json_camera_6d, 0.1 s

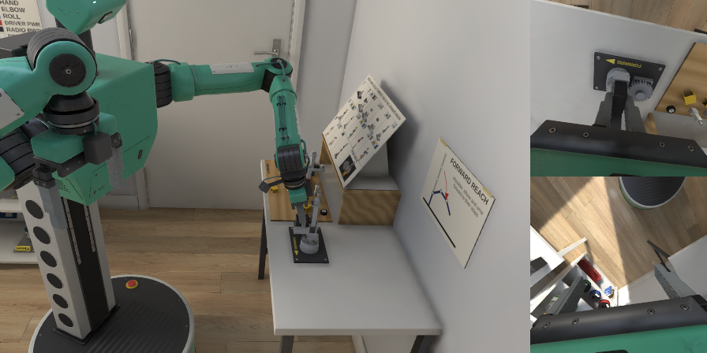R -265 33 630, -6 85 52, 39 -46 80, 110. L 112 122 1273, 20 82 53, -5 -53 85, 19. Base. Camera 903, 6 -85 -53
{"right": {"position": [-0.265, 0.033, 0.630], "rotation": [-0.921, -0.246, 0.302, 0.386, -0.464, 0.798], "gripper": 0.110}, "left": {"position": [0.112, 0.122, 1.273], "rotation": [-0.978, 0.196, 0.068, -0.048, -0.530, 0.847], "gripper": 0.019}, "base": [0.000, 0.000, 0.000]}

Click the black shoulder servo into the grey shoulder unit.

{"right": {"position": [-0.265, 0.033, 0.630], "rotation": [-0.921, -0.247, 0.302, 0.386, -0.463, 0.798], "gripper": 0.110}, "left": {"position": [0.111, 0.126, 1.276], "rotation": [-0.978, 0.195, 0.069, -0.047, -0.535, 0.844], "gripper": 0.000}, "base": [0.000, 0.000, 0.000]}
